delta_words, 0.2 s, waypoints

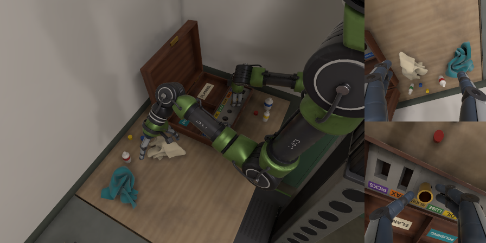R 221 918 836, 0 100 0, 1 0 -100, 41, tips 0 -30 145, 12 28 146, -12 28 146. L -112 784 498, 0 100 0, -81 0 -59, 126, tips 0 75 145, 12 -74 147, -12 -74 147. Base. Camera 983, -3 79 61, 100 3 0

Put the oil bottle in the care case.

R right 0 open 2t500499500i500502500m500502500 L right 0 B500500500
